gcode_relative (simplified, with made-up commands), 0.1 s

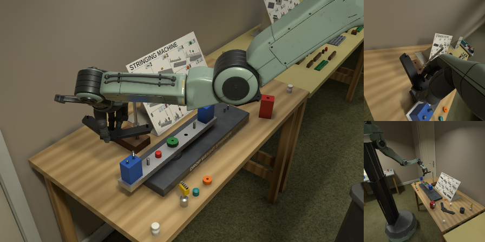R 471 516 220, 0 1 -100, 86 -50 0, 48, tips 20 22 149, 31 89 150, 8 89 150, -13 52 68. Base. Camera -418 601 895, 76 -27 -59, -33 -94 1

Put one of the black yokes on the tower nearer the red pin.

G91 G1 X-7.6 Y-2.8 Z0.0 A0.3 B0.4 C-2.4 S33.0
M100 (thumb) -2.1 0.0 0.1
